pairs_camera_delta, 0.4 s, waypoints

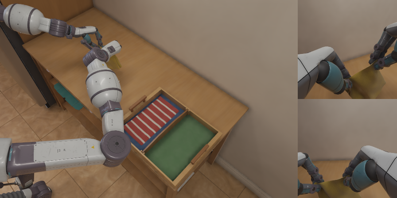R -216 -267 1348, -22 0 97, 83 -52 19, 0, tips 20 51 152, 29 69 157, 7 54 151. L -290 -313 1411, 43 60 68, -68 71 -20, 0, tips 21 -46 154, 26 -65 155, 6 -58 153. Base. Camera 1114, -1 -59 -81

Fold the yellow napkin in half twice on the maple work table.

R: position x=+0 y=+9 z=+9 rotation rx=+2.4 ry=-2.2 rz=-0.7 thumb thumb_x=+5 thumb_y=+28 thumb_z=-13 index index_x=-1 index_y=-28 index_z=-12 middle middle_x=+0 middle_y=-4 middle_z=-2 | L: position x=+1 y=-4 z=-1 rotation rx=+5.8 ry=-2.8 rz=+3.5 grip=+1 thumb thumb_x=+3 thumb_y=-26 thumb_z=-10 index index_x=+3 index_y=+19 index_z=-8 middle middle_x=+1 middle_y=+5 middle_z=-3 | base forward=+0 left=+0 turn_left=+0.0
